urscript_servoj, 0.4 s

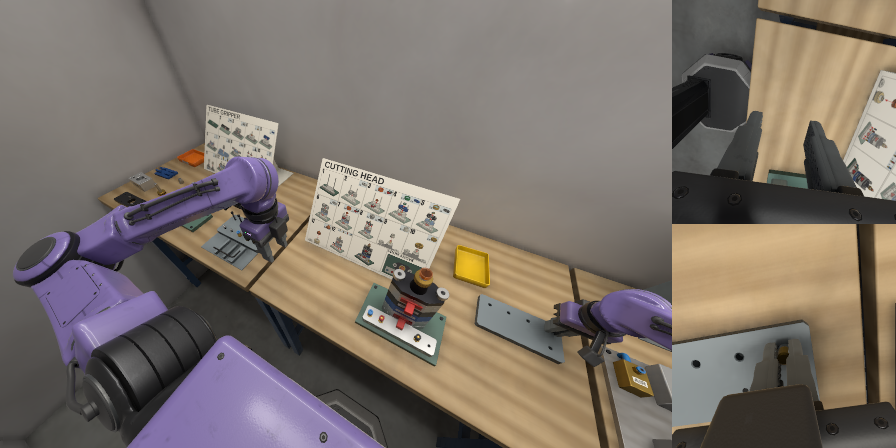R joints 118 48 30 89 -60 -51 41, 571 -363 36, 20 0 -98, 1 -100 0, 11. L joints 151 98 43 137 -37 -131 1, 335 334 200, 0 0 -100, 100 0 0, 42. Torso joints 786. Base. Camera 120 39 652, 59 33 -73, 49 -87 0
servoj([2.0625, 0.8379, 0.5259, 1.5599, -1.0418, -0.8903, 0.7168]) # right
rq_move(226) # right
servoj([2.6371, 1.7039, 0.7444, 2.3969, -0.6424, -2.2885, 0.0236]) # left
rq_move(141) # left
set_torso([0.786])
set_base([0.000, 0.000, 0.0000])

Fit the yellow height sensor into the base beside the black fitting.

servoj([2.1295, 0.8487, 0.5042, 1.6167, -1.0415, -0.9178, 0.7539]) # right
rq_move(254) # right
servoj([2.6370, 1.7048, 0.7448, 2.3971, -0.6422, -2.2893, 0.0239]) # left
